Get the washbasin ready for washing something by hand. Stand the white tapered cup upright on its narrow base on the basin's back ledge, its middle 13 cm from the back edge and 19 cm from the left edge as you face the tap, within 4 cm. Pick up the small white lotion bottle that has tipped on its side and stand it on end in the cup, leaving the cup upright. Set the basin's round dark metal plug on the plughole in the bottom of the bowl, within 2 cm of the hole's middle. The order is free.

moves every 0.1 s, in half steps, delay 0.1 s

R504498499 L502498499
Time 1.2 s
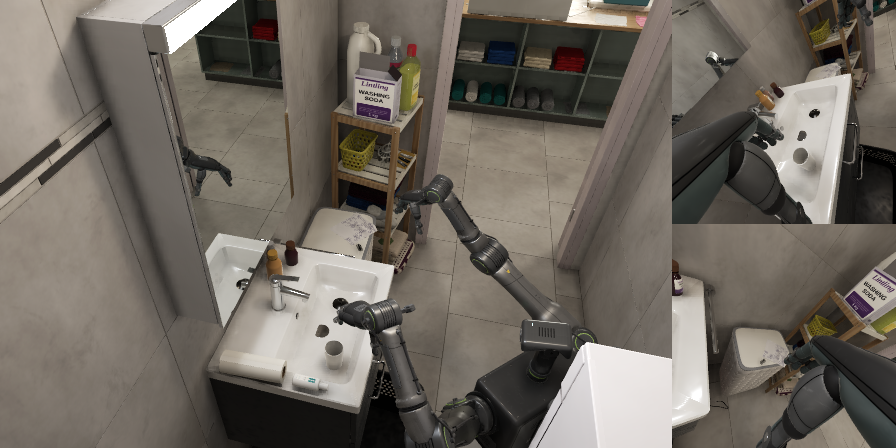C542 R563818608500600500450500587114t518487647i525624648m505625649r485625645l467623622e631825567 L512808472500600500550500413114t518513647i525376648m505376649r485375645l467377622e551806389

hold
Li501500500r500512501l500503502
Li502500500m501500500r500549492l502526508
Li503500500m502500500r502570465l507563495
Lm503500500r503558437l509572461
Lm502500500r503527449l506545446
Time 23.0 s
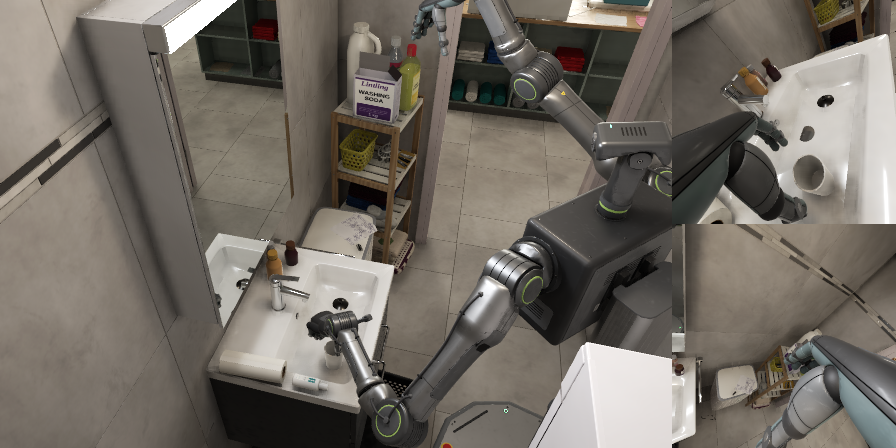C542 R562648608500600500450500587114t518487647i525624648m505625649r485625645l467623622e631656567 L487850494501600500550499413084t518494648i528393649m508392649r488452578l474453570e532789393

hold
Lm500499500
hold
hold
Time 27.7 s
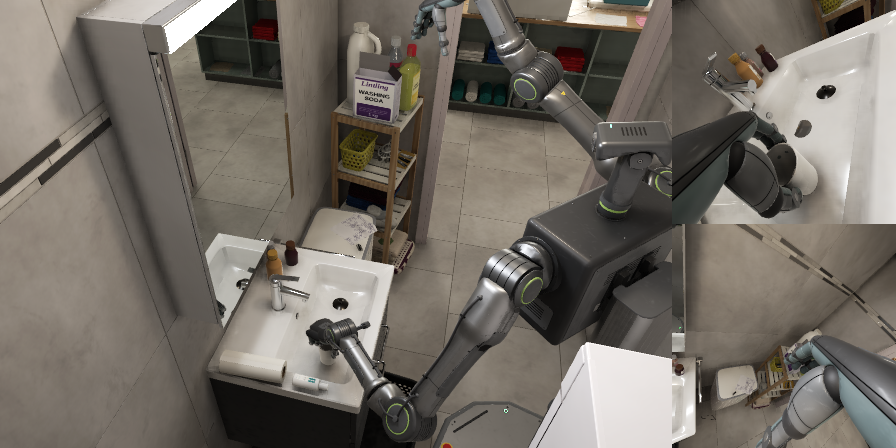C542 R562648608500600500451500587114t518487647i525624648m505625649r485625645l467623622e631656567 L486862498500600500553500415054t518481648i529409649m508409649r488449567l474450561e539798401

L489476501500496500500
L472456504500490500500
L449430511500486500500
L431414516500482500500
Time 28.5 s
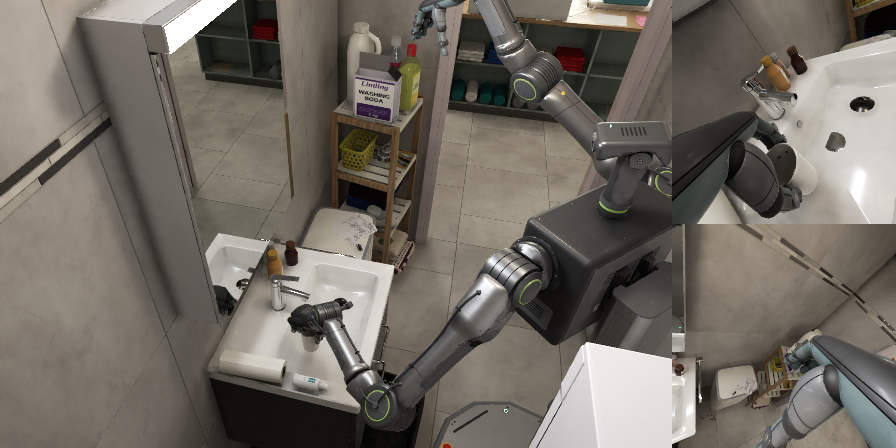C542 R562648608500600500450500587114t518487647i525624648m505625649r485625645l467623622e631656567 L468843502501600500566500425054t518481648i529409649m508409649r488449567l474450561e523787405

L387442518499470502500
L382458519499470502500
L382478521499470502500
L388498520499472502500
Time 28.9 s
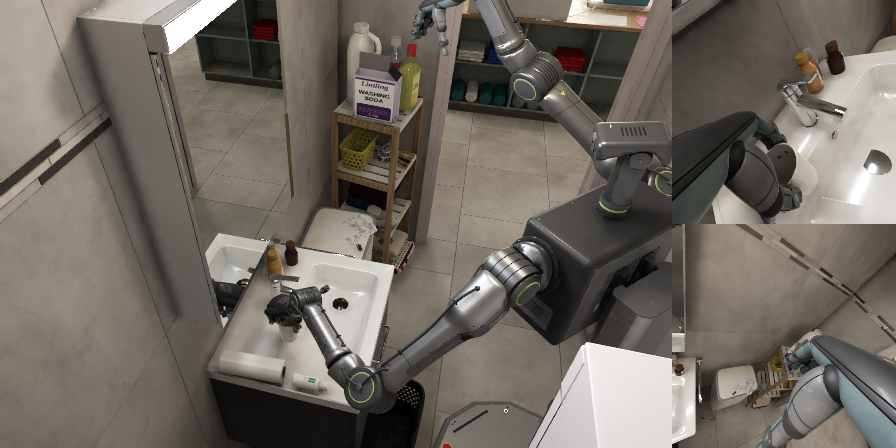C542 R562648608500600500450500587114t518487647i525624648m505625649r485625645l467623622e631656567 L449836505501600500578499437054t518481648i529409649m508409649r488449567l474450561e514781414

L403514518499474502500
L420522513499478502500
L442524508499484502500
L461526506499488504500
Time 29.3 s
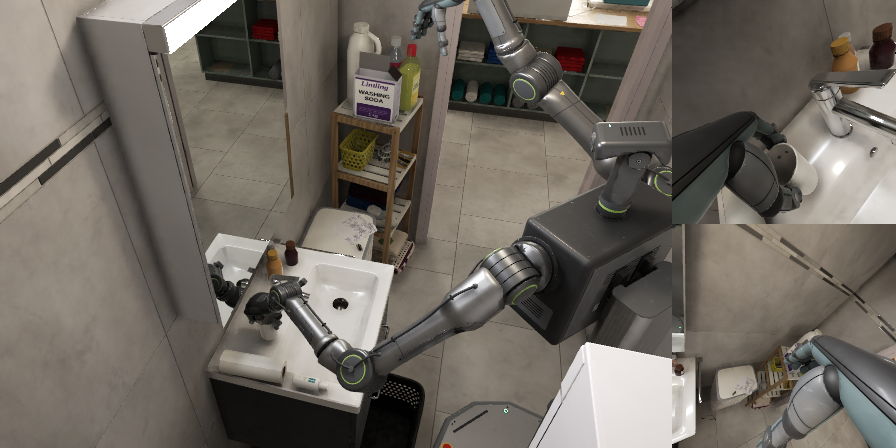C542 R562648608500600500450500587114t518487647i525624648m505625649r485625645l467623622e631656567 L434839507502600500585499447054t518481648i529409649m508409649r488449567l474450561e510781426

L480526505t503475495m499513496r500499499
L493522502
L498514499499498502500
hold
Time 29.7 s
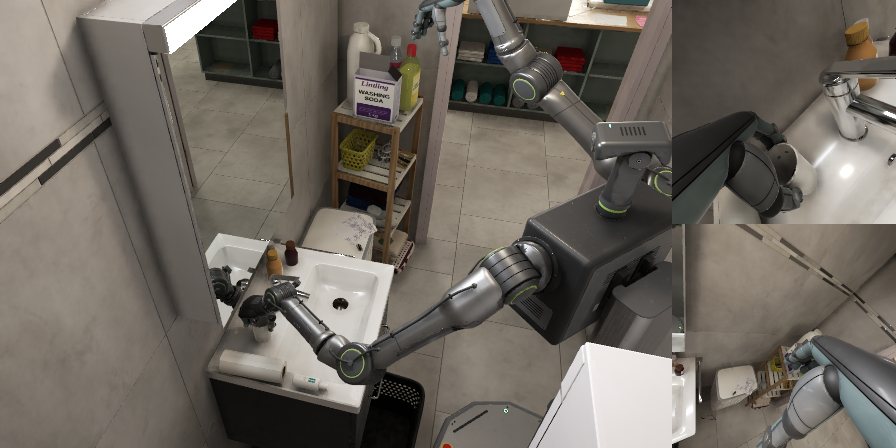C542 R562648608500600500451500587114t518487647i525624648m505625649r485625645l467623622e631656567 L431843508500600500587500450054t519481648i529409649m507409649r488449567l474450560e511783430

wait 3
Lt501481497i499509499m500509498
Lt500493500i500503500m500503500
Lt500501500i500499500m500499500
hold
Li500499500
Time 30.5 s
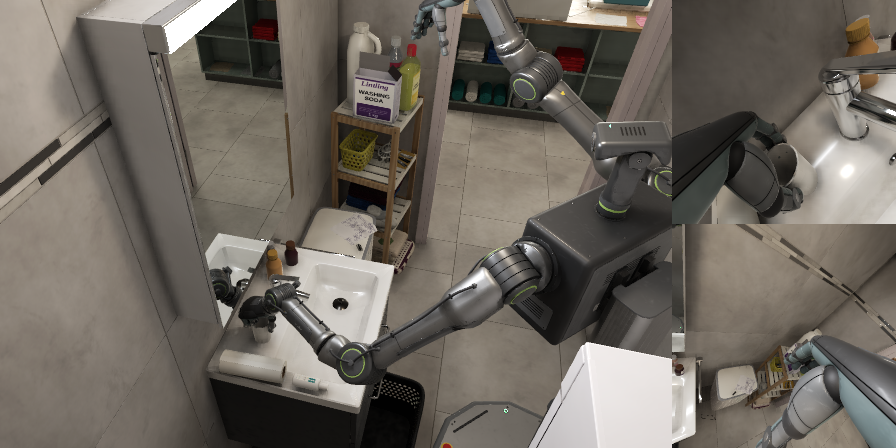C542 R562648608500600500451500587114t518487647i525624648m505625649r485625645l467623622e631656567 L431843508500600500587500450058t519483648i529407649m507408649r488449567l474450560e511783430

Lt500501500i500499500m500499500
Lt500502500i500497500m500497500
Lt500506500i500494500m500493500r500502503l501502502
Lt499508500i500491500m500491500r500503504l500501504
Lt499509500i500490500m500490500r500502508l501503505
Li499494500r500501506l501501506
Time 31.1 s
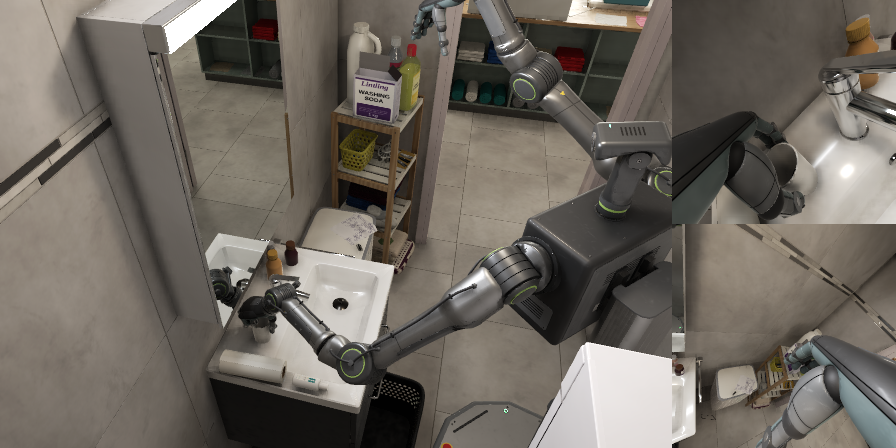C542 R562647608500600500450500587114t518487647i525624648m505625649r485625645l467623622e631656567 L431843508500600500587500450073t519490648i529399649m507399649r488451570l474452563e511783430

Lr500501505l500500504
L504494501r500501503l500500504
L509486513r500500503
L517472528501498502500
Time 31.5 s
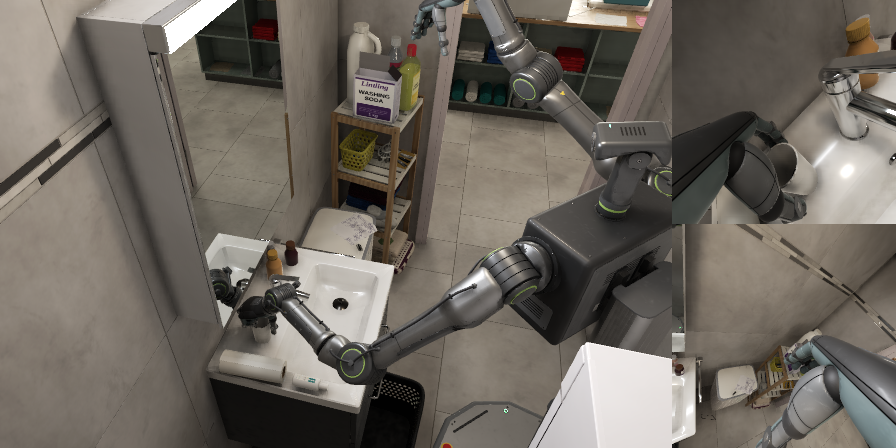C542 R562647608500600500450500587114t518487647i525624648m505625649r485625645l467623622e631656567 L431843508500600500587500450082t518494648i528395649m507395649r488453577l474453569e511783430

L528456539501494504500l501500501
L541442547502488509500
L563436543503478513500
L584438534502468515500
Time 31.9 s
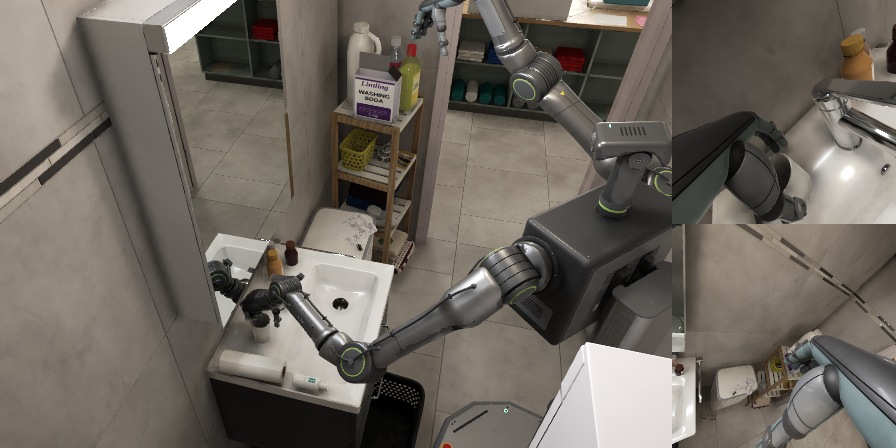C542 R562648608500600500451500587114t518487647i525624648m505625649r485625645l467623622e631656567 L435837514498600500589502454082t518494648i528395649m507395649r488452578l475453570e512785432

L607456520503460513500
L621480507504456509500
L629508499503456505500
L633528494502456501500
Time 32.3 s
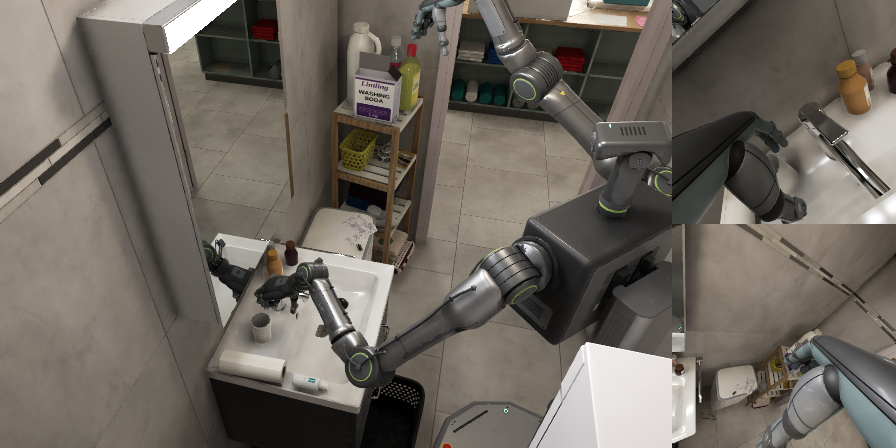C542 R563647608500600500450500587114t518487647i525624648m505625649r485625645l467623622e631656567 L451831518490600501596510473082t518494648i528395649m507394649r488452578l475453571e521795433

L635544492502460494500
L635552492502462492500
L634558503503464490500
L631562516503466490500
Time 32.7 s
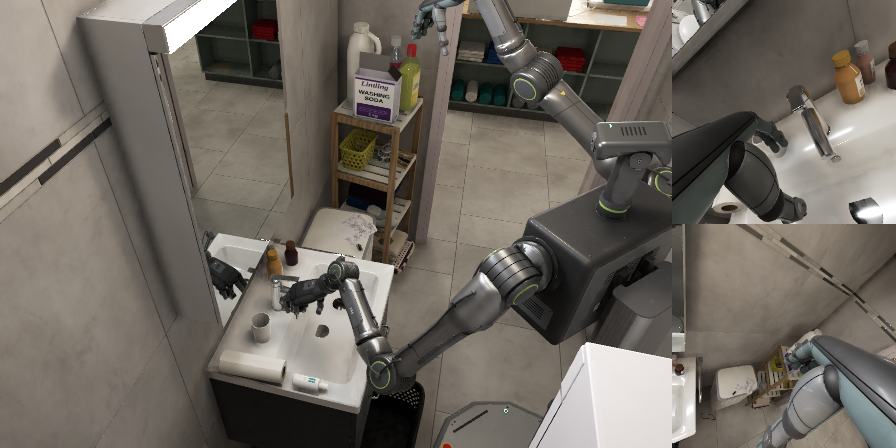C542 R562648608500600500450500587114t518487647i525624648m505625649r485625645l467623622e631656567 L472837517492600501600509495082t518494648i528395649m507394649r488452578l475453571e538808438

L623564537505468491500
L611564554505472491500
L593564576502476492500
L575560596502480494500
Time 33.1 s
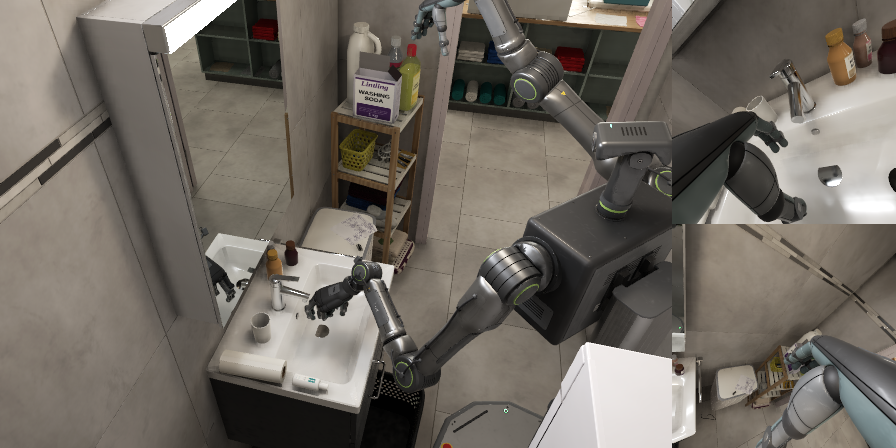C542 R563647608500600500450500587114t518487647i525624648m505625649r485625645l467623622e631656567 L490848523496600503599504513082t518494648i528395649m507394649r488452578l475453571e557817450

L554556611501484496500
L539554621501488496500
L523552625499490498500
L511550624497492497500
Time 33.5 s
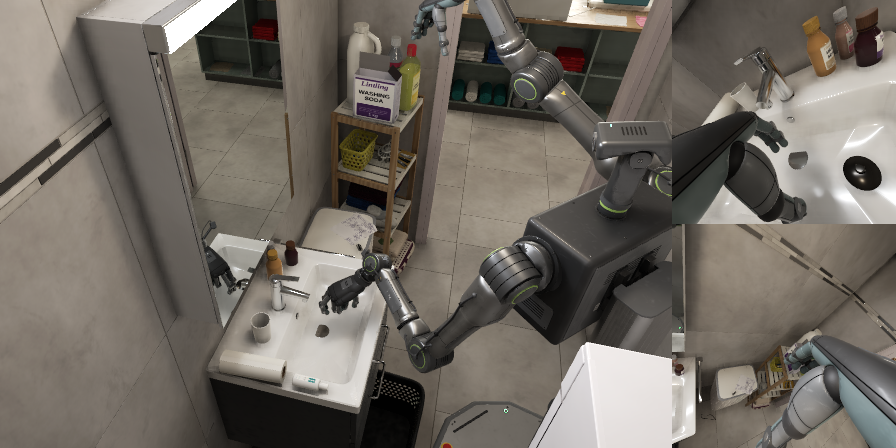C542 R562648608500600500451500587114t518487647i525624648m505625649r485625645l467623622e631656567 L498857541498600503598501522082t518494648i528395649m507394649r488452578l475453571e564816470

L502542611494494498500
L496530595494494498500
L497516562
L499506533
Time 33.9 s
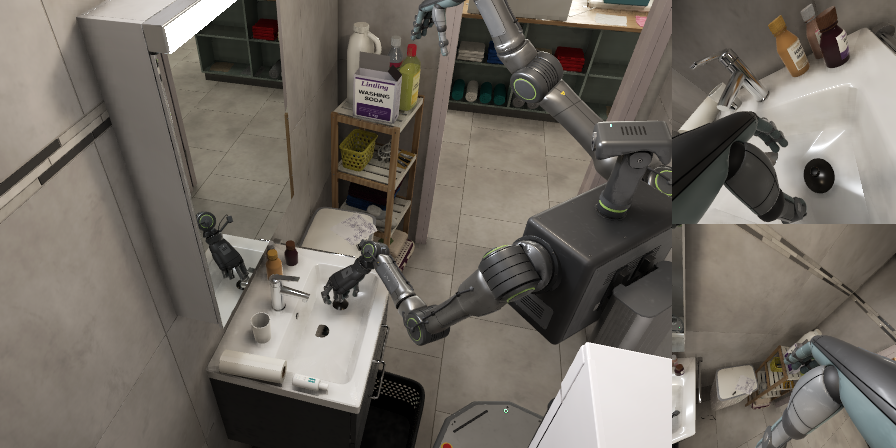C542 R562648608500600500451500587114t518487647i525624648m505625649r485625645l467623622e631656567 L498864558500600500597500526082t518494648i528395649m507394649r488452578l475453571e562810487

hold
hold
hold
hold
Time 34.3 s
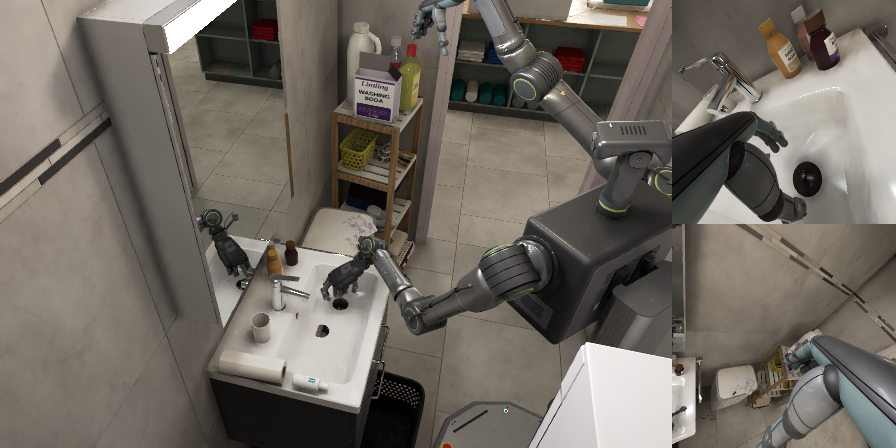C542 R562647608500600500450500587114t518487647i525624648m505625649r485625645l467623622e631656567 L498865561500600500596500526082t518494648i528395649m507394649r488452578l475453571e562809489

hold
hold
hold
L500496500
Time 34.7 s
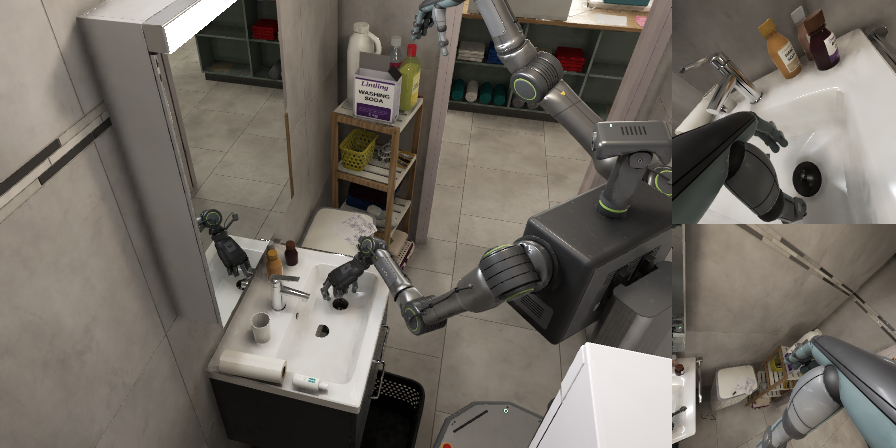C542 R562648608500600500451500587114t518487647i525624648m505625649r485625645l467623622e631656567 L498865561500600500596500526082t518494648i528395649m507394649r488452578l475453571e562809489

hold
hold
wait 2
L504508499t500497500i500503500m500503500
L504520499t500494500i500506500m500507500
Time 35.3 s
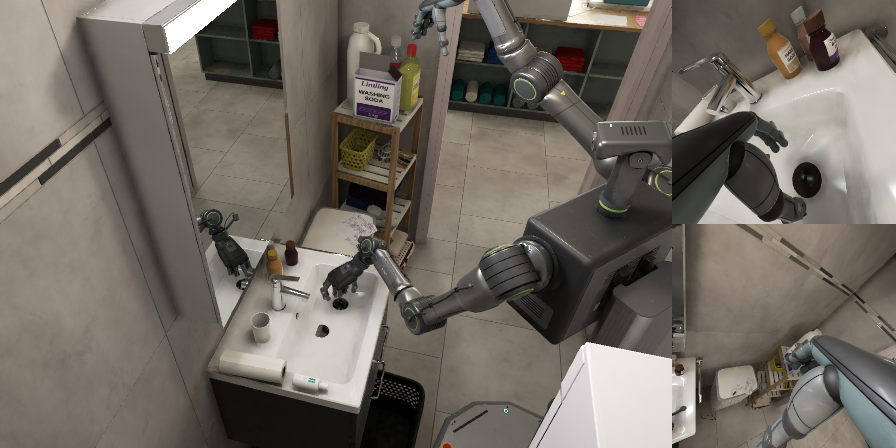C542 R562648608500600500450500587114t518487647i525624648m505625649r485625645l467623622e631656567 L498865561500600500596500526082t518494648i528395649m507395649r488452578l475453571e561809489

L504532501t500491500i500509500m500510500
L504538501t500489500i500510500m500511500
L503544503t500490500i500511500m500511500
L501544504t500490500i500511500m500511500
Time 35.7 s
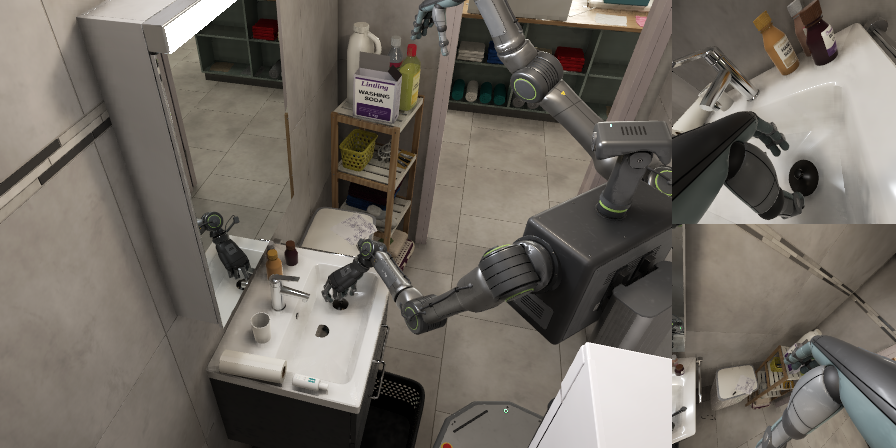C542 R562648608500600500450500587114t518487647i525624648m505625649r485625645l467623622e631656567 L498870561500600500596500526060t518484648i528406649m507406649r488452578l475453571e562808490

L501540504t500491500i500505500m500505500
L501534502t500497500i500505500m500504500
L502522501t500497500
hold
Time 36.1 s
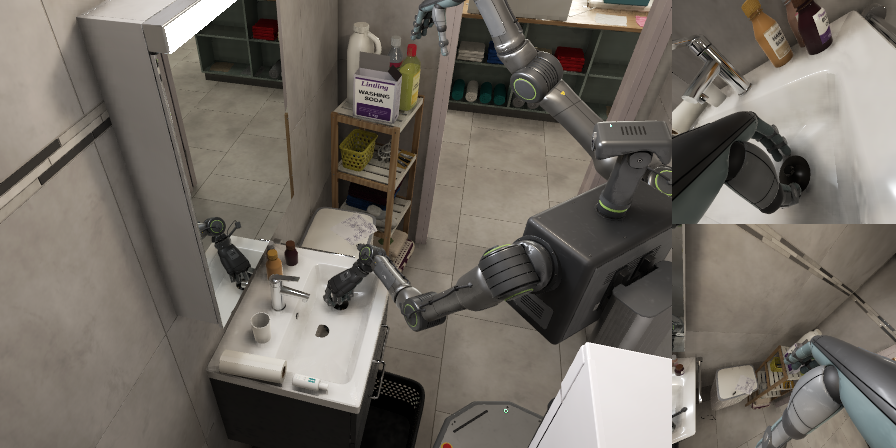C542 R562648608500600500451500587114t518487647i525624648m505625649r485625645l467623622e631656567 L498877562500600500596500526042t518475648i528415649m507415649r488452578l475453571e561807492

Lt500490498i500505499m500505499r500500498l500500498
Lt499498500i501500500m501501500r500500501l500500501
Lr500500501l500500501
Li500498500
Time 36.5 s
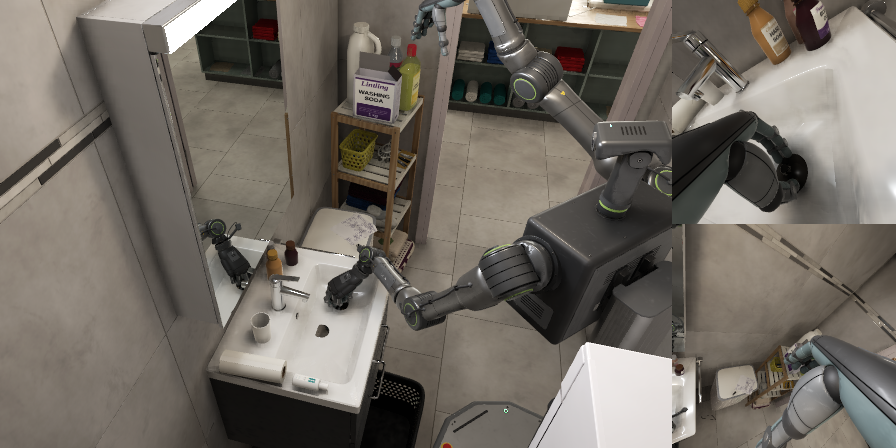C542 R562648608500600500450500587114t518487647i525624648m505625649r485625645l467623622e631656567 L498878562500600500596500526034t518470648i528418649m508418649r488452578l475453570e561807492

Lt500499500i500502500m500502500
L502494499t500495500i500505500m500505500
L502492499t500494500
Lt500495500i500505500m500505500
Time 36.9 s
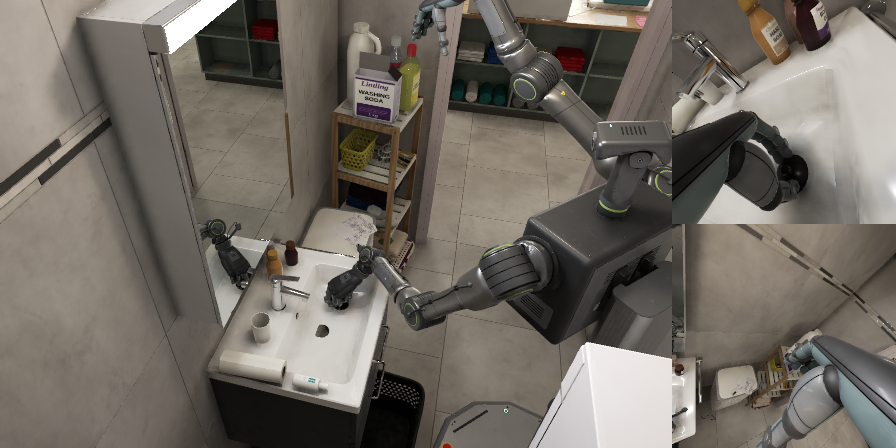C542 R562648608500600500450500587114t518487647i525624648m505625649r485625645l467623622e631656567 L498878562500600500596500526029t518468648i528421649m508421649r488452579l475453571e561807492

Lt500495500i500505500m500505500
Lt500495500i500505500m500505500
Lt500495500i500505500m500505500
Lt500495500i500505500m500505500
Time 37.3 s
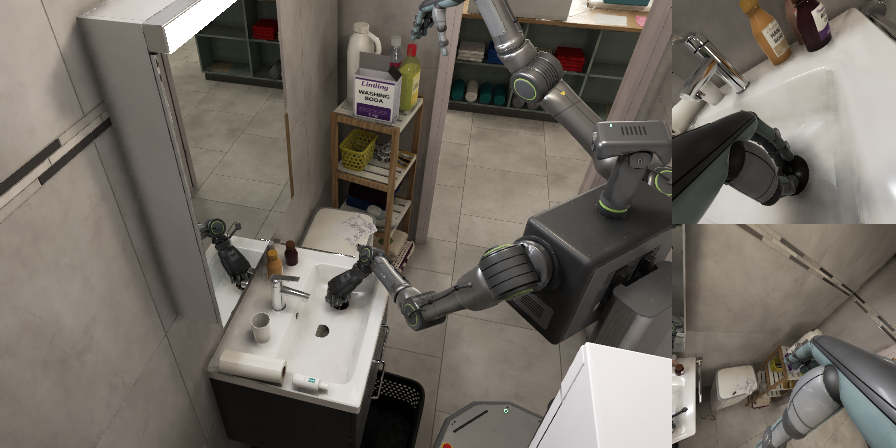C542 R562647608500600500450500587114t518487647i525624648m505625649r485625645l467623622e631656567 L498878562500600500596500526018t518463648i529426649m508427649r488452579l475453571e561807492

Lt500500499i500505500m500505500
L502496501i500506500m500505500
L502494501i500506500m500505500
Li500506500m500505500
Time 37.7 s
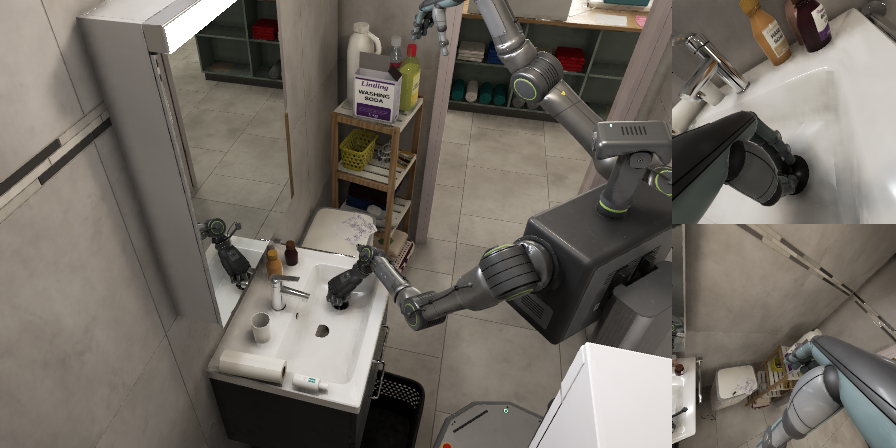C542 R562648608500600500450500587114t518487647i525624648m505625649r485625645l467623622e631656567 L497877562500600500596500526013t518464648i529433650m508432649r488452579l475453571e561807492

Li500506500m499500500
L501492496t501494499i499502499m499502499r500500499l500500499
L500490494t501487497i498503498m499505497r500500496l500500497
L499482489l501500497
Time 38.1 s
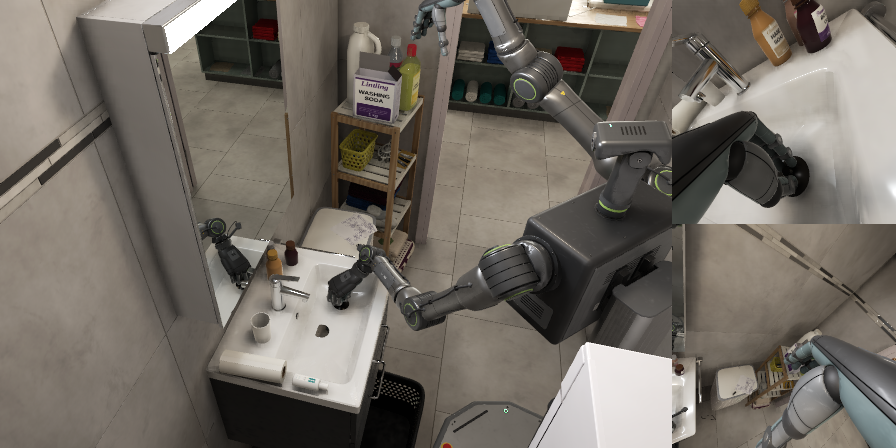C542 R562648608500600500450500587114t518487647i525624648m505625649r485625645l467623622e631656567 L497877562500600500596500526010t518462648i528436649m507434649r488452577l474453570e561808491

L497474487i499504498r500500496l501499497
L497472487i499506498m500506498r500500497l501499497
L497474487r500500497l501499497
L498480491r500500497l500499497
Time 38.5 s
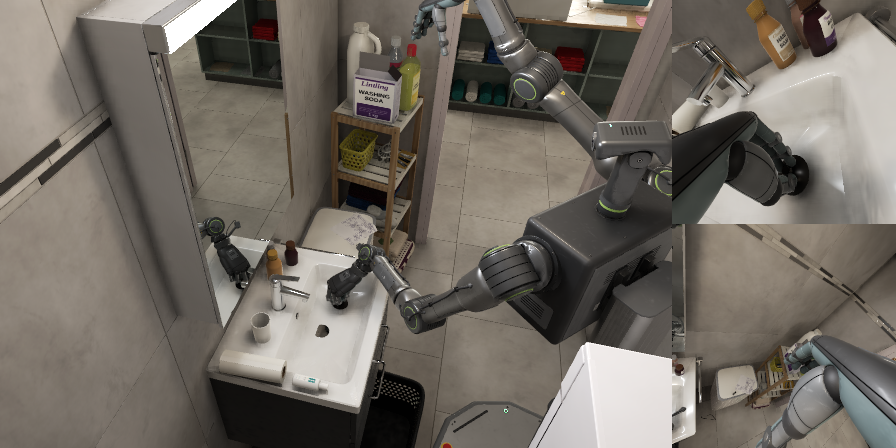C542 R562648608500600500450500587114t518487647i525624648m505625649r485625645l467623622e631656567 L497873560500600500596500526000t519455646i527439648m507438648r488452573l475452566e561809489

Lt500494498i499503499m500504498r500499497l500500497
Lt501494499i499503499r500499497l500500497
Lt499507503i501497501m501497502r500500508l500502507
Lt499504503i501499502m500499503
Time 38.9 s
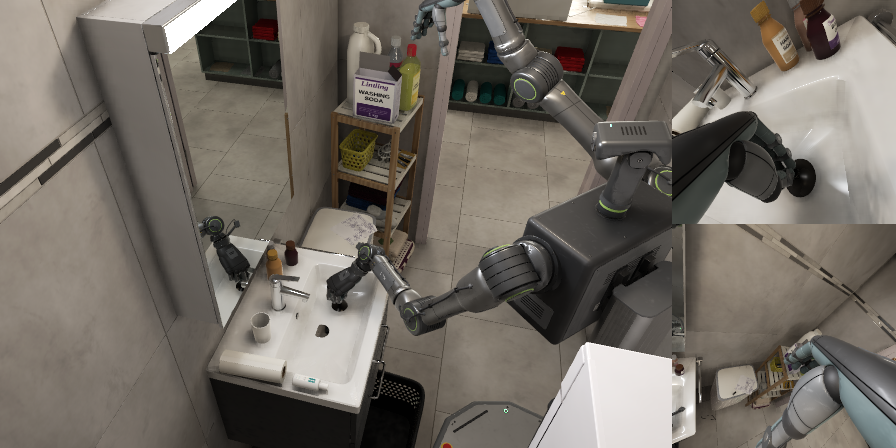C542 R562648608500600500450500587114t518487647i525624648m505625649r485625645l467623622e631656567 L496872560500600500596500526000t518453646i527440648m507440647r489452571l475453564e561809488

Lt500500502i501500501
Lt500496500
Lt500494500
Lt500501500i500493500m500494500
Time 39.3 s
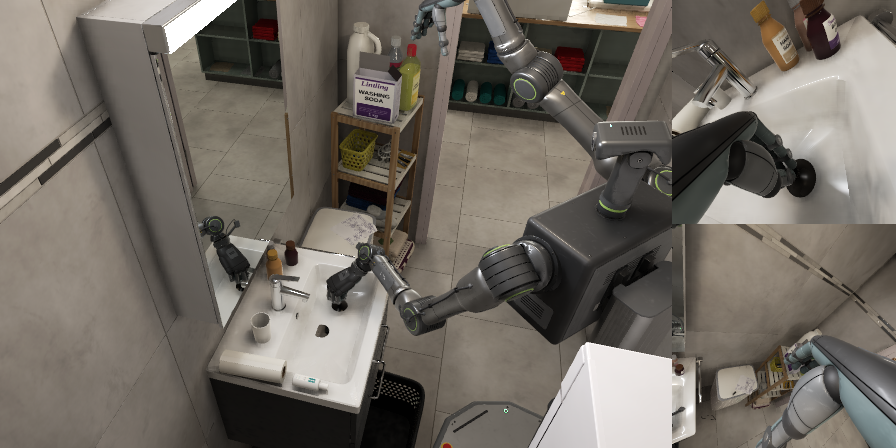C542 R562648608500600500451500587114t518487647i525624648m505625649r485625645l467623622e631656567 L496872560500600500596500526000t518453648i528440649m507439650r488452579l474454571e561809488

Lt500506500i500490500m500490499
Lt500510500i500488500m500488500
Lt500511500i500488500m500488500
Lt500511500i500489500m500489500
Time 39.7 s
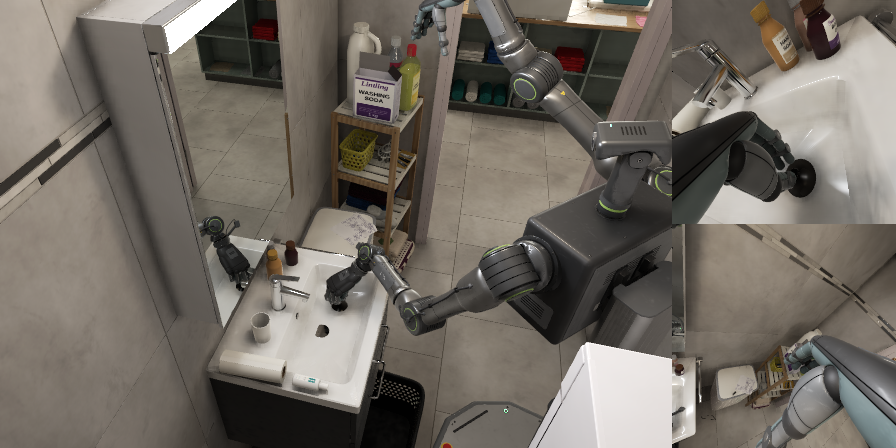C542 R562648608500600500450500587114t518487647i525624648m505625649r485625645l467623622e631656567 L496872560500600500596500526017t518462648i528427649m507426649r488452579l474454571e561809488

Lt500510500i500491500m500491500
hold
Lt500503500
hold
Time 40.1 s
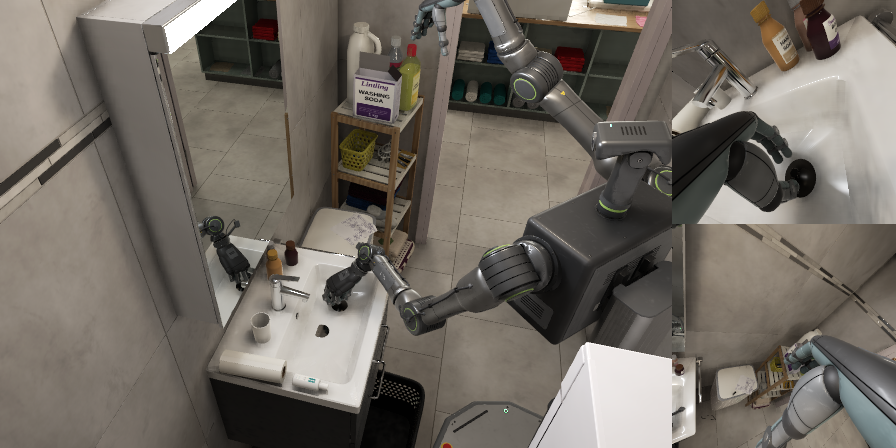C542 R562648608500600500450500587114t518487647i525624648m505625649r485625645l467623622e631656567 L496872560500600500596500526035t518471648i528418649m507417649r488452579l474454571e561809488

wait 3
L504500501
L506504502
L505508504
L505512504
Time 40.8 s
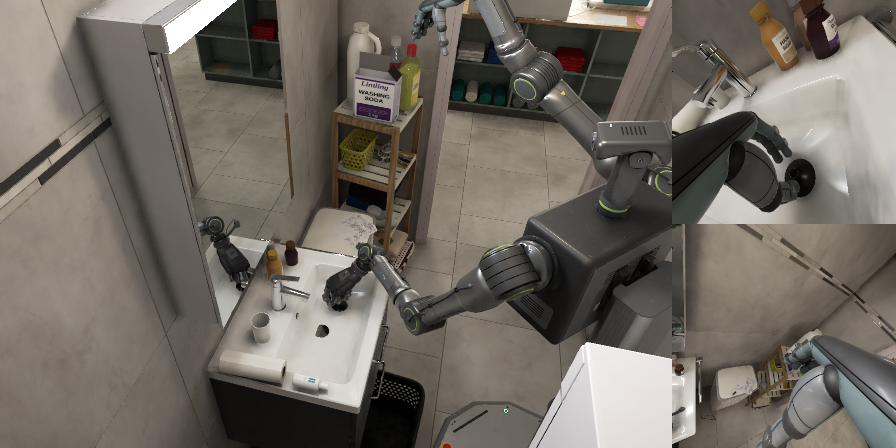C542 R562648608500600500450500587114t518487647i525624648m505625649r485625645l467623622e631656567 L496873560500600500596500526035t518471648i528418649m507417649r488452579l474454571e561809489

L505516504
L506520502
L506520500
L504518499
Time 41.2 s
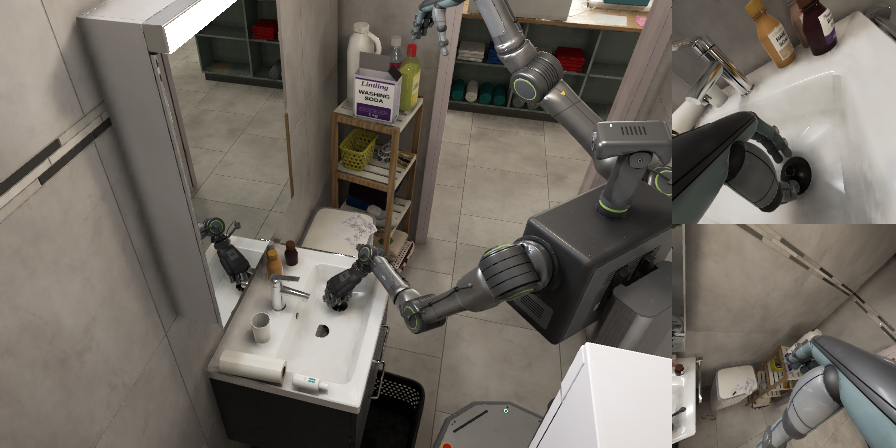C542 R562648608500600500451500587114t518487647i525624648m505625649r485625645l467623622e631656567 L497876560500600500596500526035t518471648i528418649m507417649r488452579l474454571e561808490

L502514499
hold
hold
hold
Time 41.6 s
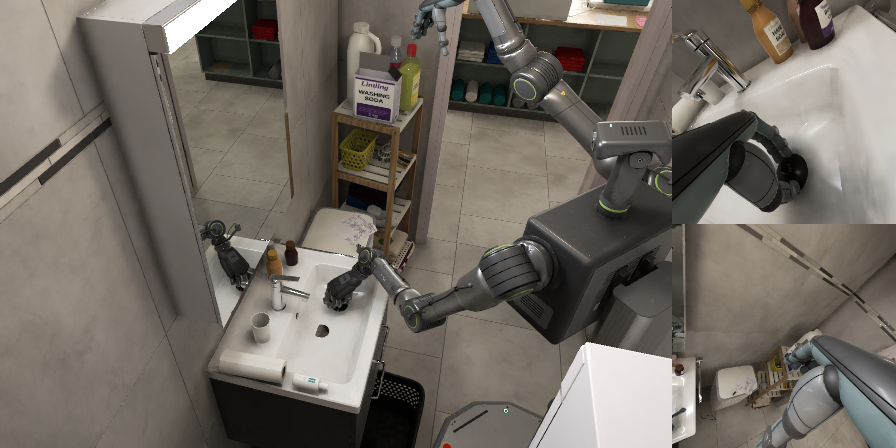C542 R562648608500600500450500587114t518487647i525624648m505625649r485625645l467623622e631656567 L497878561500600500596500526035t518471648i528418649m507418649r488452579l474454571e561808490

hold
hold
Lm501500500
L505498497
hold
L505498497m500499500
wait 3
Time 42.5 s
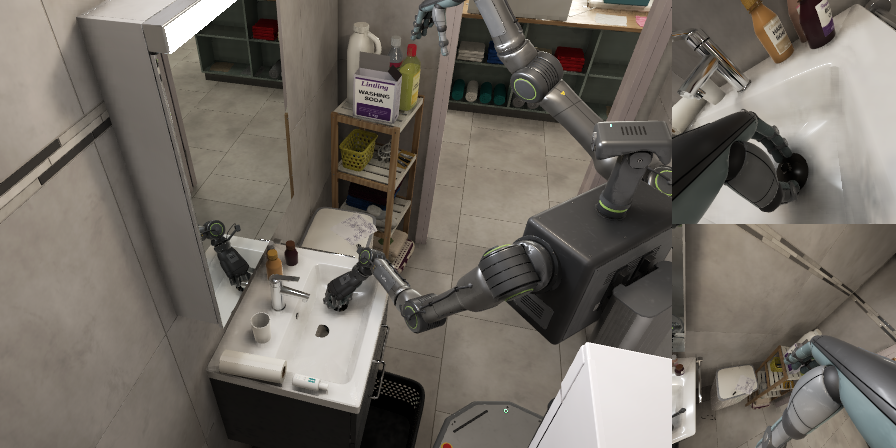C542 R562648608500600500450500587114t518487647i525624648m505625649r485625645l467623622e631656567 L497878560500600500596500526036t518471648i528418649m508417649r488452579l474454571e561808490

Lt500496500i500503500m500503500
Lt500495500i500504500m500505500
Lt500495500i500504500
Lt500495500i500504500m500505500
Lt500495500i500504500m500505500
